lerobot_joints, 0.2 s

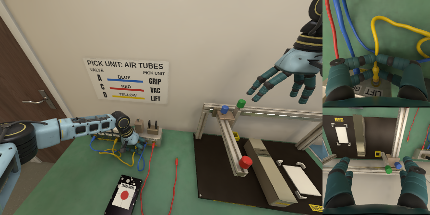R joints 129 50 -104 78 -69 110 119, 493 -316 408, 0 0 -100, 0 100 0, 112, tips 19 -66 131, 19 66 131, -19 66 131, -19 -66 131. L joints 81 43 -105 86 95 -61 -52, 503 175 24, -2 -21 -98, 5 98 -21, 0, tips 19 7 108, 19 -7 108, -19 -12 108, -19 11 107. Torso joints 769. Base. Camera 140 7 620, 77 7 -63, 9 -100 0
{"right_j1.pos": 128.6, "right_j2.pos": 49.6, "right_j3.pos": -104.5, "right_j4.pos": 77.6, "right_j5.pos": -68.9, "right_j6.pos": 110.2, "right_j7.pos": 118.6, "right_grip.pos": 100, "right_thumb_x.pos": 18.6, "right_thumb_y.pos": -65.9, "right_thumb_z.pos": 131.1, "right_index_x.pos": 18.6, "right_index_y.pos": 65.7, "right_index_z.pos": 131.2, "right_middle_x.pos": -18.6, "right_middle_y.pos": 65.7, "right_middle_z.pos": 131.2, "right_ring_x.pos": -18.6, "right_ring_y.pos": -65.7, "right_ring_z.pos": 131.2, "left_j1.pos": 80.5, "left_j2.pos": 42.9, "left_j3.pos": -104.6, "left_j4.pos": 86.1, "left_j5.pos": 94.5, "left_j6.pos": -60.7, "left_j7.pos": -52.2, "left_grip.pos": 0, "left_thumb_x.pos": 18.5, "left_thumb_y.pos": 6.7, "left_thumb_z.pos": 108.1, "left_index_x.pos": 18.6, "left_index_y.pos": -7.4, "left_index_z.pos": 108.3, "left_middle_x.pos": -18.6, "left_middle_y.pos": -12.1, "left_middle_z.pos": 107.6, "left_ring_x.pos": -18.6, "left_ring_y.pos": 10.8, "left_ring_z.pos": 107.5, "t1.pos": 768.8, "forward.pos": 0.0, "left.pos": 0.0, "turn_left.pos": 0.0}

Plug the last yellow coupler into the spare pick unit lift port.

{"right_j1.pos": 128.5, "right_j2.pos": 49.4, "right_j3.pos": -104.5, "right_j4.pos": 77.3, "right_j5.pos": -68.9, "right_j6.pos": 110.1, "right_j7.pos": 118.4, "right_grip.pos": 100, "right_thumb_x.pos": 18.6, "right_thumb_y.pos": -65.8, "right_thumb_z.pos": 131.2, "right_index_x.pos": 18.6, "right_index_y.pos": 65.7, "right_index_z.pos": 131.2, "right_middle_x.pos": -18.6, "right_middle_y.pos": 65.7, "right_middle_z.pos": 131.2, "right_ring_x.pos": -18.6, "right_ring_y.pos": -65.7, "right_ring_z.pos": 131.2, "left_j1.pos": 80.1, "left_j2.pos": 41.6, "left_j3.pos": -104.1, "left_j4.pos": 83.6, "left_j5.pos": 95.2, "left_j6.pos": -61.0, "left_j7.pos": -53.5, "left_grip.pos": 0, "left_thumb_x.pos": 18.5, "left_thumb_y.pos": -4.6, "left_thumb_z.pos": 98.3, "left_index_x.pos": 18.6, "left_index_y.pos": 9.5, "left_index_z.pos": 92.3, "left_middle_x.pos": -18.6, "left_middle_y.pos": 4.8, "left_middle_z.pos": 93.8, "left_ring_x.pos": -18.6, "left_ring_y.pos": -5.6, "left_ring_z.pos": 93.8, "t1.pos": 768.8, "forward.pos": 0.0, "left.pos": 0.0, "turn_left.pos": 0.0}
